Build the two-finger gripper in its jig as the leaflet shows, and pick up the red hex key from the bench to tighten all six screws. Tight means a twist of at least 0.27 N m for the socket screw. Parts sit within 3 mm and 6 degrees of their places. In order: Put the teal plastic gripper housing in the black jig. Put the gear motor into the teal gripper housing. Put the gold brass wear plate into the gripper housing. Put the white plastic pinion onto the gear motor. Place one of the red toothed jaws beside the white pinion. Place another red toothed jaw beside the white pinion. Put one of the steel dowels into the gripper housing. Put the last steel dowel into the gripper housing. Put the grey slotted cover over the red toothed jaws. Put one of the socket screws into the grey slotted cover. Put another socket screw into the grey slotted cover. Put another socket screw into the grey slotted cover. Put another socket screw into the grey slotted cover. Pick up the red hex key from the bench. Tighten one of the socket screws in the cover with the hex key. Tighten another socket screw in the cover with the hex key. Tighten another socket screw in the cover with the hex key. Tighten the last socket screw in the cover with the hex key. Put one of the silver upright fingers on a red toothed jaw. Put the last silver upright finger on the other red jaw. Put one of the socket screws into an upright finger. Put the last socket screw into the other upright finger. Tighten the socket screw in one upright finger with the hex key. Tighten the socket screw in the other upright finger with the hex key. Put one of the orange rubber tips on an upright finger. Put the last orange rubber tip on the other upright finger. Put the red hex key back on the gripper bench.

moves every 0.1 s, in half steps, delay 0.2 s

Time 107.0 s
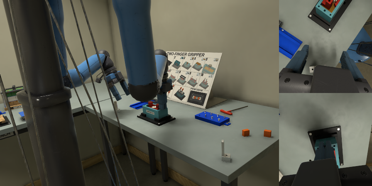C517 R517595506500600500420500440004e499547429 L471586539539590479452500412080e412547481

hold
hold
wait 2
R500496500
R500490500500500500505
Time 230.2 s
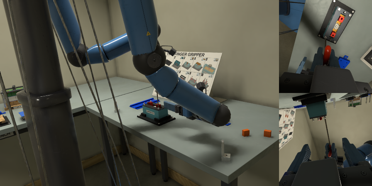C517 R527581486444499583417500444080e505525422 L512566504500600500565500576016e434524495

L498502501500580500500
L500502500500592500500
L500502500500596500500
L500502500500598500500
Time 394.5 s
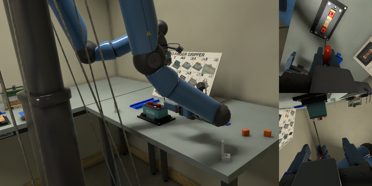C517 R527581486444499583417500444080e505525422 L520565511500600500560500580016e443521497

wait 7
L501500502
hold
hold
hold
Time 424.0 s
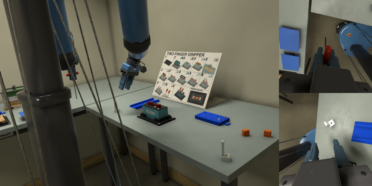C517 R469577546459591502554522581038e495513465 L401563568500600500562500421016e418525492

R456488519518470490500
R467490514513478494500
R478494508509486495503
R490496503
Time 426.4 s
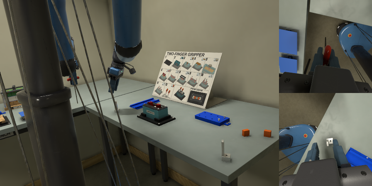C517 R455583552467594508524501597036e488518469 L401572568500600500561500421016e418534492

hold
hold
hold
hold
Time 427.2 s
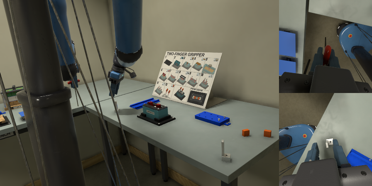C517 R455586552467594508524501597036e488521469 L401574568500600500562500421016e418536493

R502532499
R502534499
R502534499
R502532499500500500496
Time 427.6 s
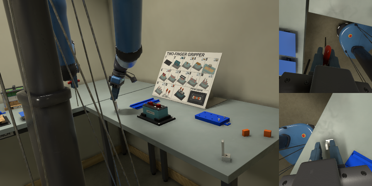C517 R455592552467594508524500597022e488520470 L401574568500600500562500421016e418536493

R500526500
R500522500
R500516500
R500510500
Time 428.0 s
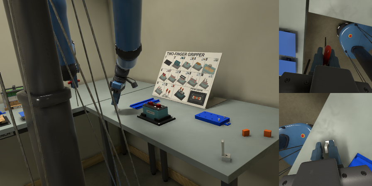C517 R455600552467594508524500597018e487519473 L401574568500600500562500421016e418536493

R500504500
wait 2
R500500500500500500497
hold
R501500502501500502504
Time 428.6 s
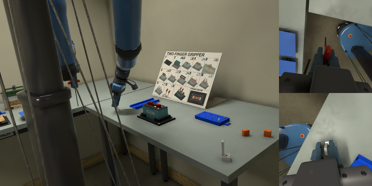C517 R455601552467594508524500597018e487518473 L401574568500600500562500421016e418536493

hold
hold
hold
R500498500500500500488
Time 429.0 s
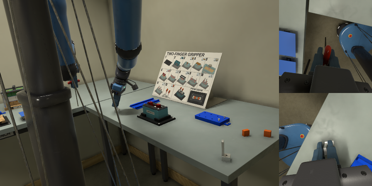C517 R456601552467594508524500597012e487518473 L401574568500600500562500421016e418536493

hold
hold
hold
hold
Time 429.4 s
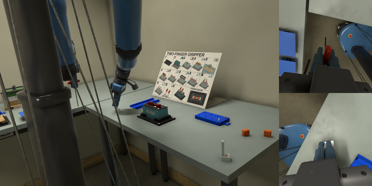C517 R456601552467594508524500597006e487518473 L401574568500600500562500421016e418536493

hold
R500496500
R500492500
R500484500
R502478496500502500500
R508472494500510500500
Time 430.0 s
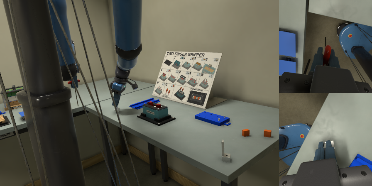C517 R456599552467594508524500597006e488519472 L401574568500600500562500421016e418536493

R513466494500518500500
R521464491498530501500
R527464488498540501500
R528462487500542500500
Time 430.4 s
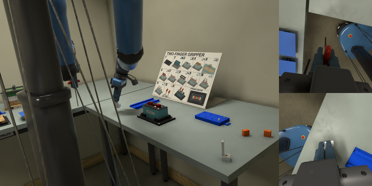C517 R458593551468594512534500594006e489522468 L401574568500600500562500421016e418536493

R531462487499544498500
R533464486500544500500
R533466483500544500500
R537470482500544500500
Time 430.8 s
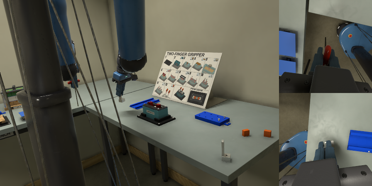C517 R464584548474594521563500578006e491528458 L401574568500600500562500421016e418536493

R539476481500544500500
R540484477500544500500
R544490474499544498500
R547492472499544498500
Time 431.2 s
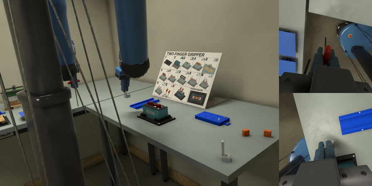C517 R473578544482594529585500552006e493531449 L401574568500600500562500421016e418536493

R547494472500544500500
R547494469500544500500
R547494469500544500500
R547496469500544500500
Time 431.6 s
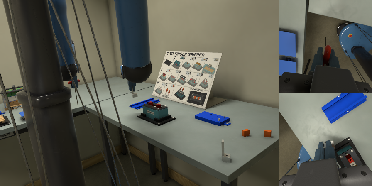C517 R484576537494594533599500516006e495534438 L401574568500600500562500421016e418536493

R545496470500544500500
R541496471500544500500
R537498472499544498500 L500500500
R532500473499544498500
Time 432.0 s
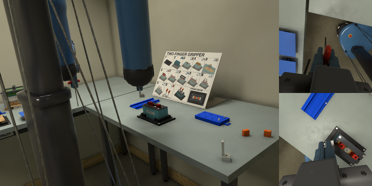C517 R493576531504594534599501486006e495535433 L401574568500600500562500421016e418536493

R531502474500544500500
R531502474500544500500
R531502472499544498500
R531502472499544498500
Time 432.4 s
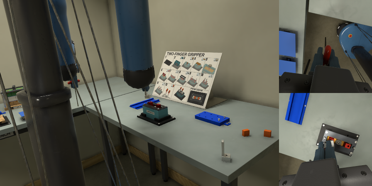C517 R501576525515594530588501453006e496536429 L401574568500600500562500421016e418536493

R531502474502544499500
R529504476502542499500
R525504477500536500500
R520506481500520500500
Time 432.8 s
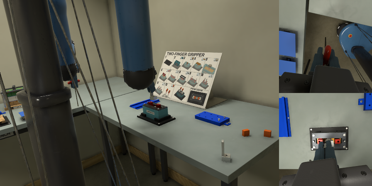C517 R508577518526594523565500424006e496536426 L401574568500600500562500421016e418536493

R514508486
R509506490
R505504493
hold
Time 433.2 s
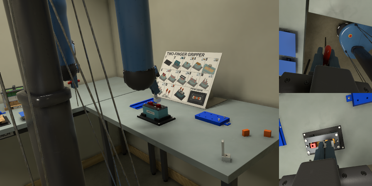C517 R512578515528594520558500418006e496536425 L401574568500600500562500421016e418536493

hold
R500500500
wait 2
R500502500
R500504500
R500506500499500498500
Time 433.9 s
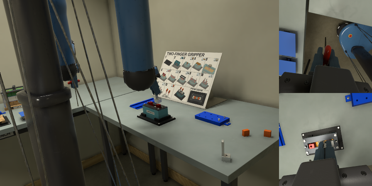C517 R512579515528594520558500418006e496536424 L401574568500600500562500421016e418536493

R500506500
R501506502
R501506502
hold
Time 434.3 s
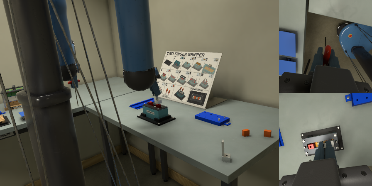C517 R512580515529594520558499418006e496536424 L401574568500600500562500421016e418536493

hold
hold
R499502498
R500504500
R502504499
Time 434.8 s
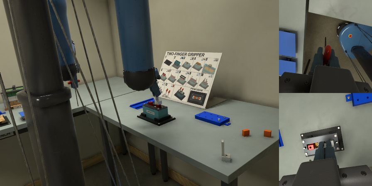C517 R512581515529594520558499418006e496536424 L401574568500600500562500421016e418536493

R500502500
R500504500
R500506500
R500508500
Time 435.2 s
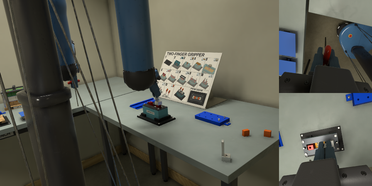C517 R512581515529594520558499418006e496536424 L401574568500600500561500421016e418536493

R500510500
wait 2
R500508500
R500506500500500500500
R500504500
R500502500
R500500500
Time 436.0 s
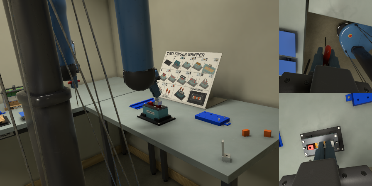C517 R512581515529594520558499418006e496536424 L401574568500600500561500421016e418536493

hold
R499498498
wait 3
R501500502
hold
R500502500
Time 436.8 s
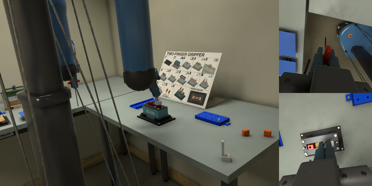C517 R512581515529594520558499418006e496536424 L401574568500600500562500421016e418536493

hold
R499504498
R500506500
hold
R500508500
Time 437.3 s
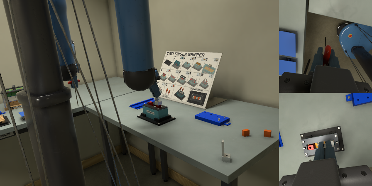C517 R512581515529593520558499418006e496536424 L401574568500600500561500421016e418536493

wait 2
R500506500500500500500
R499504498
R499502498
hold
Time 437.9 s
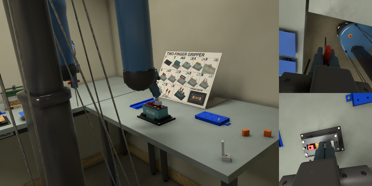C517 R512581515530593520558499418006e496536424 L401574568500600500562500421016e418536493

R499502498
hold
R497502497
hold
R499504498
hold
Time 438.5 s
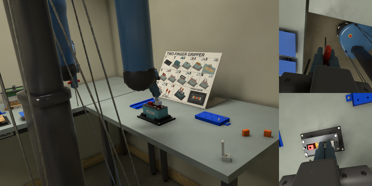C517 R512581515530593520558499418006e496536423 L401574568500600500562500421016e418536493

hold
R500506500
R500508500
hold
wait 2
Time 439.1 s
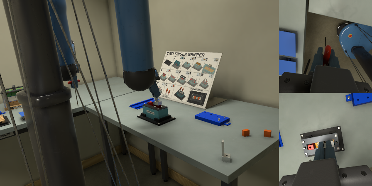C517 R512581515530593520558499418006e496536423 L401574568500600500562500421016e418536493

R500506500
R500504500
R500502500498498501500
R500500500
R500498500
hold
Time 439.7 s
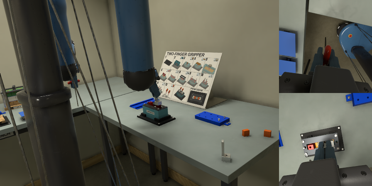C517 R512581515530593520558499419006e496536423 L401574568500600500562500421016e418537493

hold
hold
R501500502
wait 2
R500502500
